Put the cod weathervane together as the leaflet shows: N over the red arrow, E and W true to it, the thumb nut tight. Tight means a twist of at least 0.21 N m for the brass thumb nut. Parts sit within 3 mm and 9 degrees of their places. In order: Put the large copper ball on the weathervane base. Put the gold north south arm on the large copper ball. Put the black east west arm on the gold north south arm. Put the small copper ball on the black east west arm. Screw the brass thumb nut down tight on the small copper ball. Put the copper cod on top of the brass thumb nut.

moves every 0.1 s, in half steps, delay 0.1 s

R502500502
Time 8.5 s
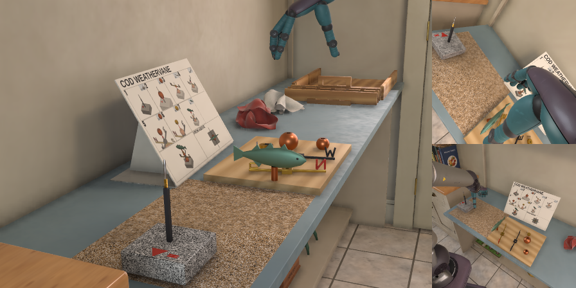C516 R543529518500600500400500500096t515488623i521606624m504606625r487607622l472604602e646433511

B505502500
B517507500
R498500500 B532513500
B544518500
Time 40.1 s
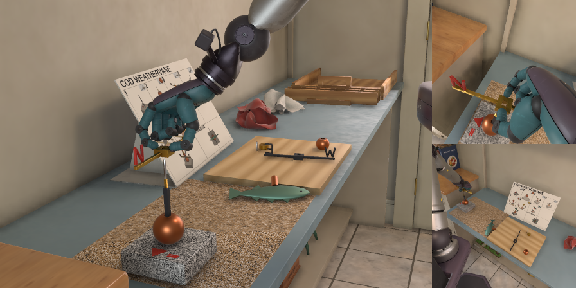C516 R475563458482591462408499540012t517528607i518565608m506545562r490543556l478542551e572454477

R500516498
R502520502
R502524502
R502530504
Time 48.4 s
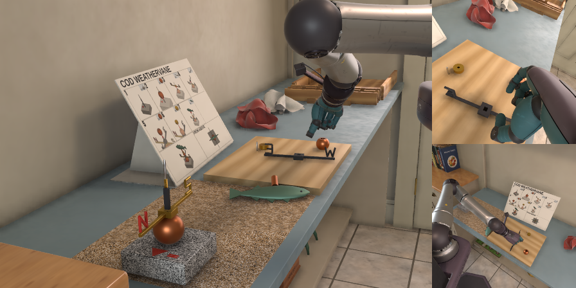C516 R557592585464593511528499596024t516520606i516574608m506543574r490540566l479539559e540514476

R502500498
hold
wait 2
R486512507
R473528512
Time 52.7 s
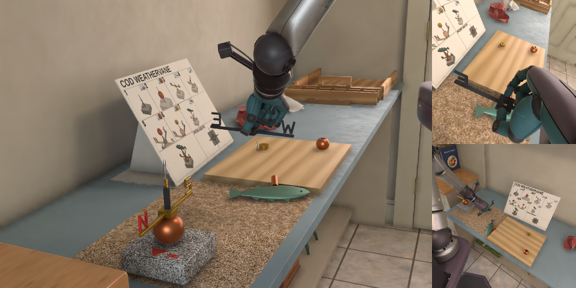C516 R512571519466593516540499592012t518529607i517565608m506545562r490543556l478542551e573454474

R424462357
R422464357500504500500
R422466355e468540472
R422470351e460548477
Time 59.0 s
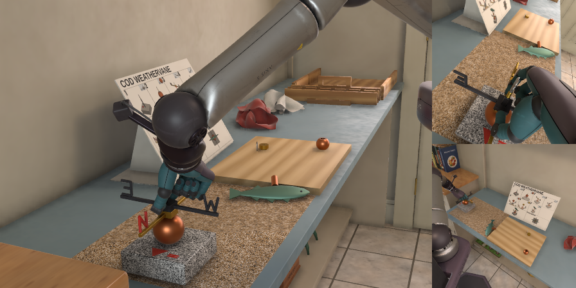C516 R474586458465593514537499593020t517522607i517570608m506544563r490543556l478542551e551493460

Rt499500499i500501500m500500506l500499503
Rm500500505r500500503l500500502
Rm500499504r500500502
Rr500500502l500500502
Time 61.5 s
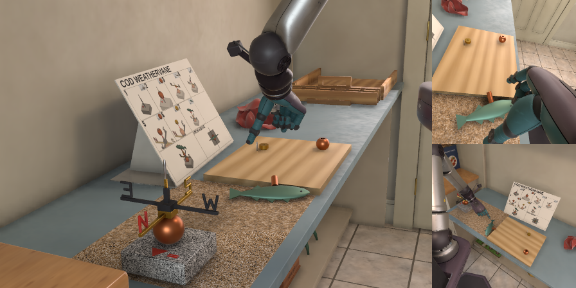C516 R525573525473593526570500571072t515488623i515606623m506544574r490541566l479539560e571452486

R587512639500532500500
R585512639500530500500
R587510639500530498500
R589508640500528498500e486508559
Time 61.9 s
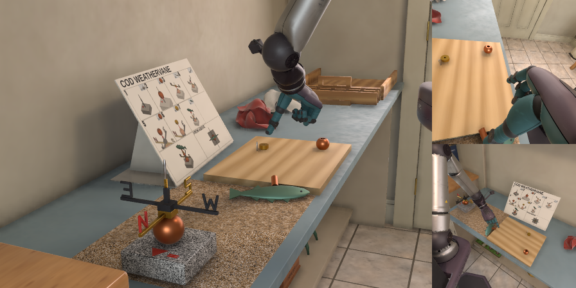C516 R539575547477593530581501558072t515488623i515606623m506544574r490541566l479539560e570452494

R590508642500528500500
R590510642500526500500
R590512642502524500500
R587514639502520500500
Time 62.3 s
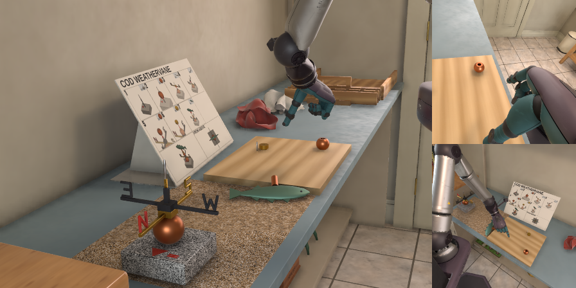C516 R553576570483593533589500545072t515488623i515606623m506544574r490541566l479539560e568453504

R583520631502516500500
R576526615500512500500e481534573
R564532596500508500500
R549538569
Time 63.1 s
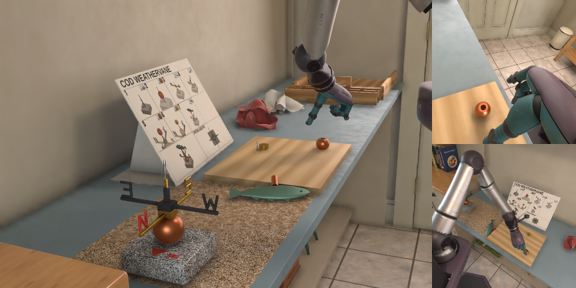C516 R573585600487593535594500534072t515488623i515606623m506544574r490541566l479539560e562463525

hold
hold
R502498498
hold
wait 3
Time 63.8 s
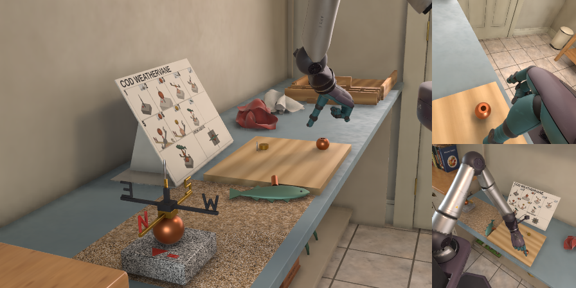C516 R573586601487593535594500534072t515488623i515606623m506544574r490541566l479539560e562464525

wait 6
R497512514t500506501i500493502
R492526529t500511501i500488502
R487546543t500512501
R487558545t500513500i500488500
R492564535t499512500i500489500
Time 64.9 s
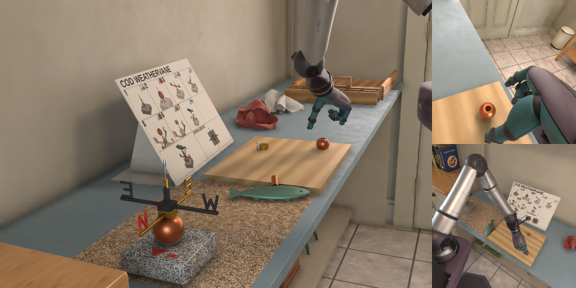C516 R572590604487593535594500534057t515498624i515595626m506544574r490541566l479539560e560467528

R497562520t500513500i500489500
R500552506t500507500i500496500e473550512
R500542502t500505500i500496500e476540506
R500526500t500501500i500498500e484526501
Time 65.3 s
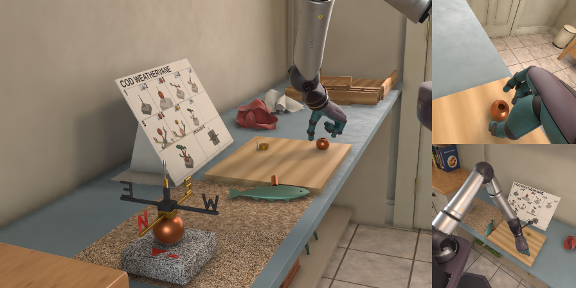C516 R571600609487593535594500534037t515512624i515583626m506544574r490541566l479539560e556477534

Rt501506500i501492500m500500499r500500499l500500499
Rt500501500i500498500m500500501r500499500l500500499
Rt501509499i501491499m500500499r500500498l500500498
Rt500498500i500502500m500500501r500500501l500500501
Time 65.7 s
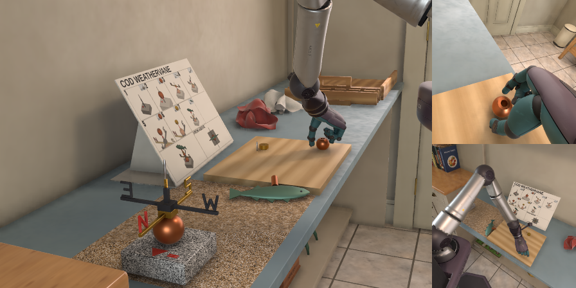C516 R571603609487593535594500534031t515515624i515578626m506544573r490541566l479539559e554480534

Rt500498500l500500501
Rr500500501
hold
R502498496
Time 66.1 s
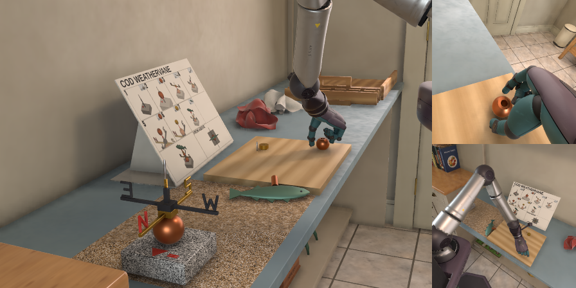C516 R571603609487593535594500534033t515514624i515580626m506544574r490540566l479539560e554480534

hold
hold
R502500498
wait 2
R504502500t500513500i500488500
R506504500500502500500
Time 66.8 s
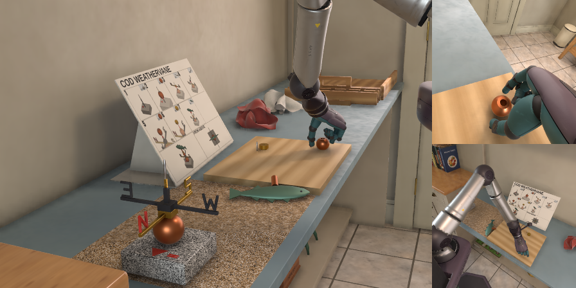C516 R571603608487593535594500534033t515514624i515580626m506544574r490540566l479539560e553480534

R506504500t500512500i500487500
Rt500503499i500496499
R504502500t500509497i501490497m500500497r500500497l500501498
Rt501516495i502485495l501500497
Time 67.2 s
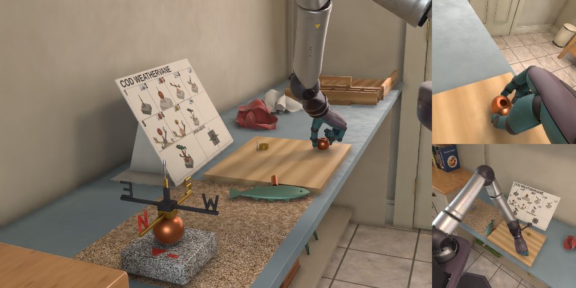C516 R571603608487593535594500534020t515523625i515570626m506544574r490540566l479539560e553480534

Rt501517496i502485496m500500497r500500497l501501497
R502496498t501518496i502485496m500500497r500500497l501501497
R502478498m500500497r500500497
R500452494m500500497r500500497l500500498
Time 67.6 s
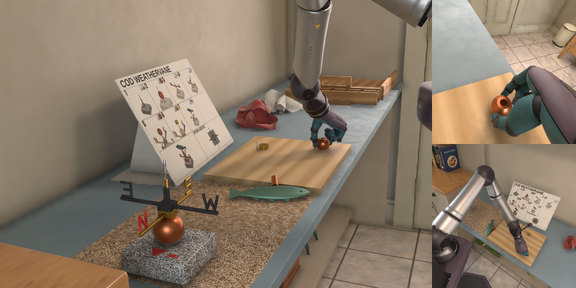C516 R571604608488593535594500533018t516523624i516569625m506544571r490540563l479540556e553481534

R488420477m500500497r500500497l500500498
R475398452500498500500e542408443
R454396417500490500500m500500497r500501497l500501498e541406415
R439408390500478500500e537412395
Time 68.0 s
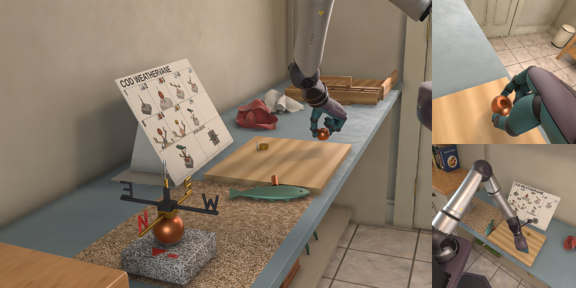C516 R570594606487593535594500534018t515524624i516569625m506544567r490540559l479540554e558471530

R425430371500468500500m500500497l500501498e533426388
R419446363500460500500m500501498r499501499e533438388
R416456357500454500500e537448391
R416460357500448500500e543452399
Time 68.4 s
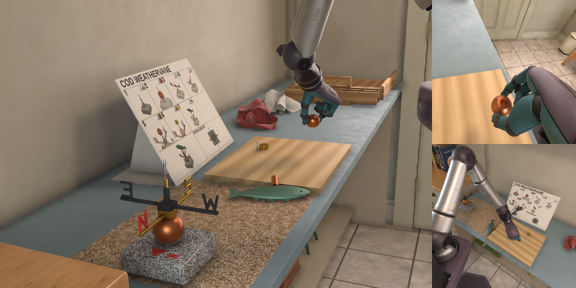C516 R558581587482593533588500547018t515524624i516569625m506544564r490541557l478541552e563459513

R416462355500442500500m500501499r500501499e550456409
R414464357500440500500e553460418
R412464355500436500500e555464428
R410464356498434500500e556466440
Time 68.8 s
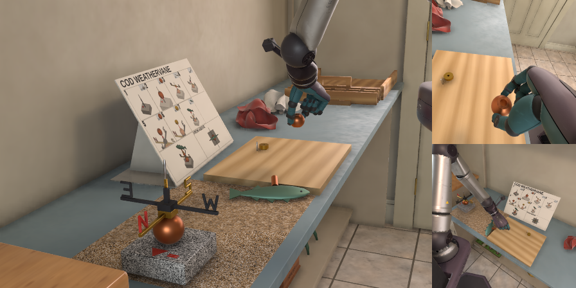C516 R544575564474593527570499571019t515524624i516569625m506545563r490542556l478542551e571451498

R410464358498432500500
R413464359498432500500
R415464361500432500500
R419462359500430502500
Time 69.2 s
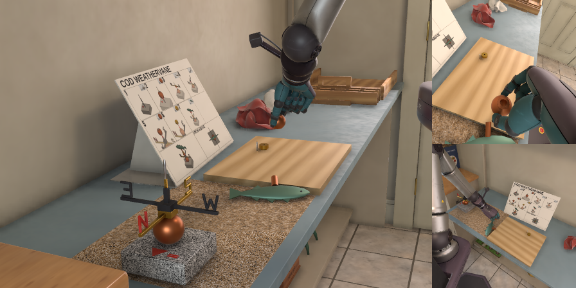C516 R529569540466593515540500591019t515524624i516569625m506546563r490542556l478541551e579446489

R416460357500432502500
R416460355500432502500
R414462355500436500500
R417464359498438500500e513498483
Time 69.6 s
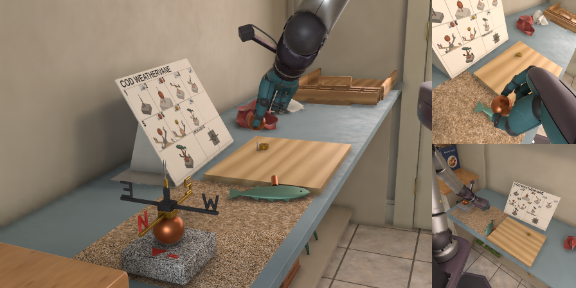C516 R516563517463593502504499600019t515524624i516569625m506546563r490542556l478541551e586443486

R415466359498442500500
R414466357498446500500
R415472359500452502500
R415480363500458502500
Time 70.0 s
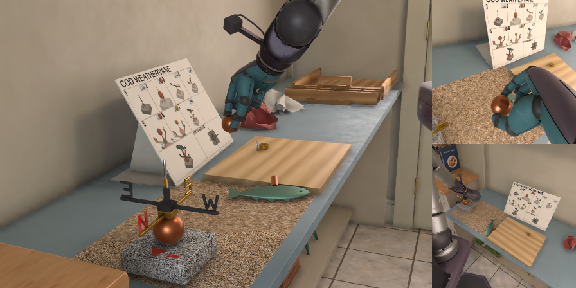C516 R502558494465593490471500596019t515524624i516569625m506546563r490542556l478541551e587443483

R424490375500468502500
R433496390498478500500
R446498409498488500500
R455500429
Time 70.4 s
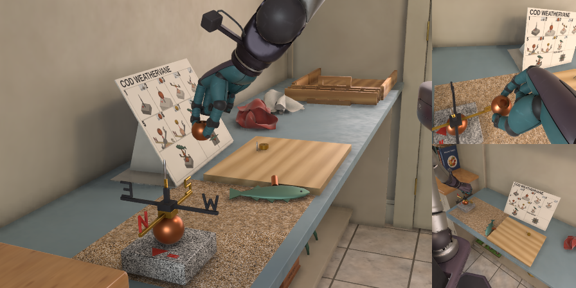C516 R489556472467593483453499588019t515524624i516569625m506546563r490542556l478541551e581447480

R473500454
R486500477
hold
hold
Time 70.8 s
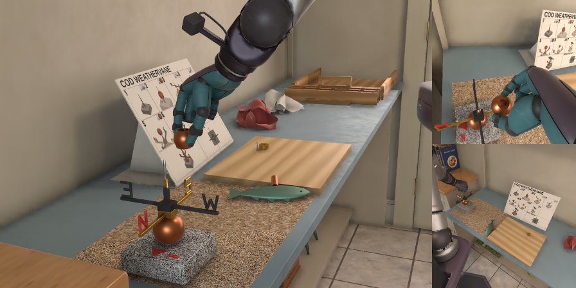C516 R483556463468593482451500587019t515524624i516569625m506546563r490542556l478541551e577451477

Rt503517496
hold
hold
hold
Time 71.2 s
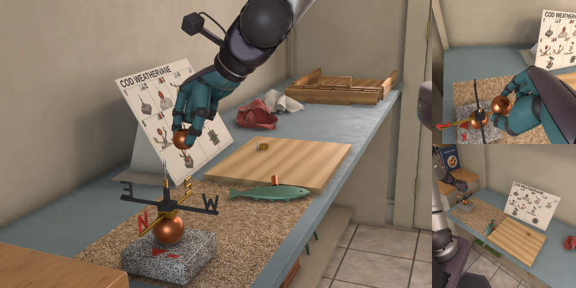C516 R483556462468593482451500587019t516524624i516569625m506546563r490542556l478541551e576451477

R502498506
hold
hold
hold
hold
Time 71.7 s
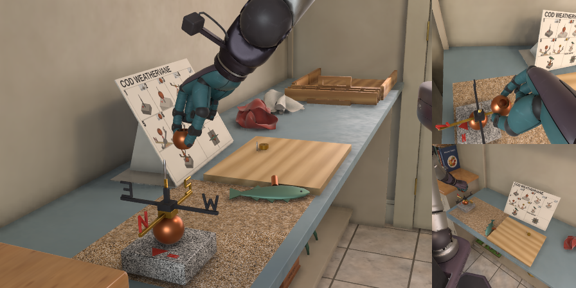C516 R483556463468593482451500587019t516524624i516569625m506546563r490542556l478541551e576451477

R479500491
R461502481e473526484
R452506475
R459508479
R477510487
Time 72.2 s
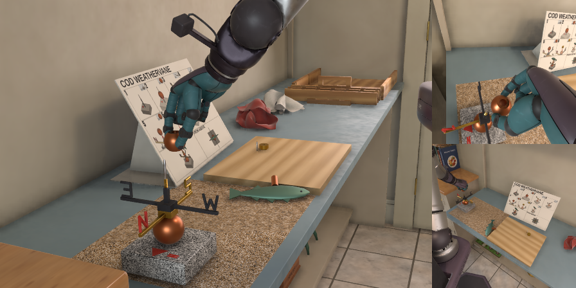C516 R478557460468593482451500587019t516524624i516569625m506546563r490542556l478541551e573453476

R490512495
R498514500
R502518502
R502526502
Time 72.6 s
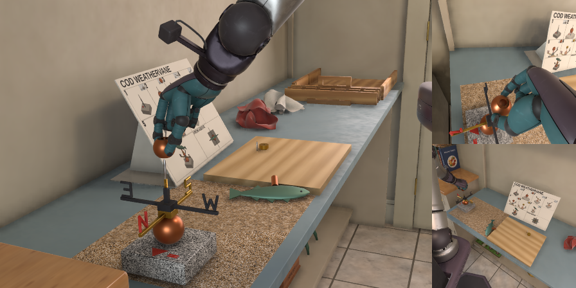C516 R475559459468593482451500587019t516524624i516569625m506546563r490542556l478541551e571456474

R504532502
R502536502
R502538502
R502542502
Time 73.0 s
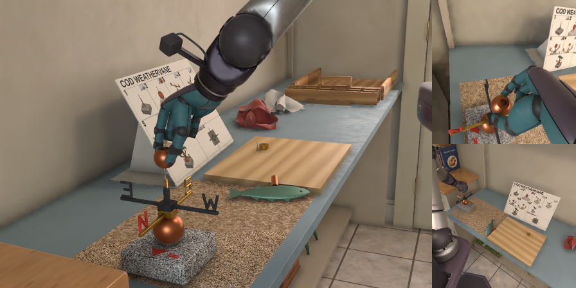C516 R475564459468593482451500587019t516524624i516569625m506546563r490542556l478541551e569458473

R502542502
R502538502t501517496
R502530502
R504518502
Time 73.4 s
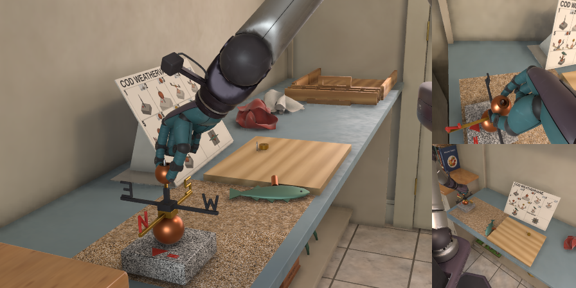C516 R475571459468593482451500587019t516524624i516569625m506546563r490542556l478541551e566462471

hold
hold
hold
hold
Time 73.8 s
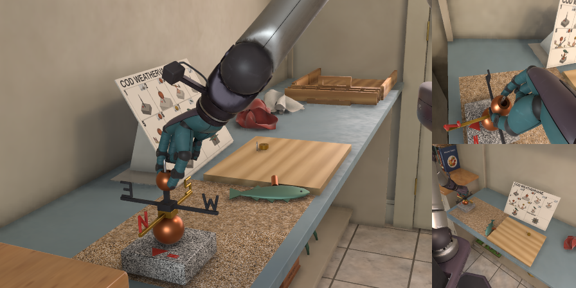C516 R475573458468593482451500587019t516524624i516569625m506546563r490542556l478541551e565463470

R500512502
R500524502
R500530502
R502526502t500513497i501489497
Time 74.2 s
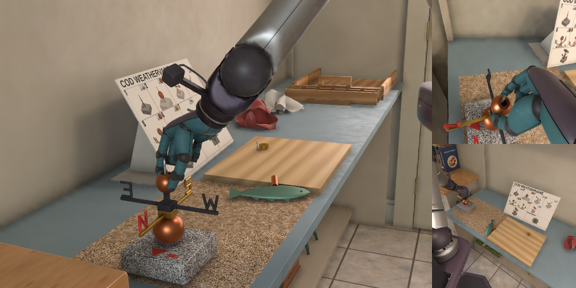C516 R475575458468593482451500587019t516524624i516569625m506546563r490542556l478541551e565464469

R502518504t500504499i500496499
Rt500499500i500501500
Rt500497500i500503500
Rt500495500i500505500
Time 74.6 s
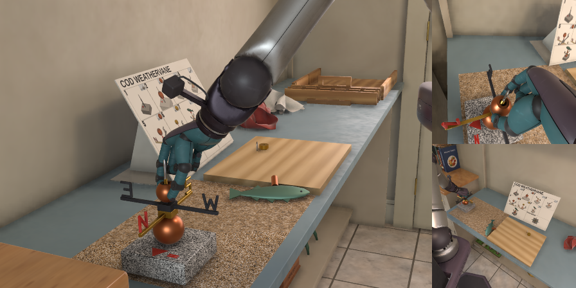C516 R475578458468593482451500587021t516522624i515570625m506546563r490542556l478541551e563466468

R502498502t499491500i500509500m500499505r500500503l500499501
Rm500498507r500499504l500498505
Rt500496500m500498507r500498507l500499504
Rt500499500m500499507r500499504l500499503
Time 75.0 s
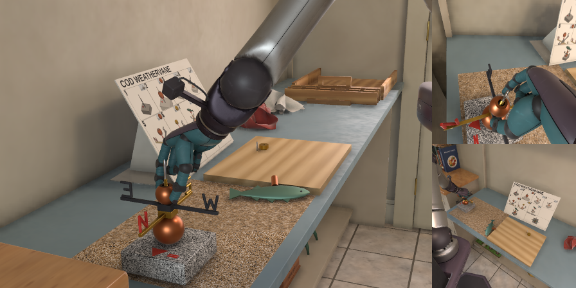C516 R475578459468593482451500587032t515514624i515578625m506544567r490542558l478540553e563466468

Rr500501503l500500502
Rr500500502
R508488503r500500502l501500502e510492495
R514472507m500500501
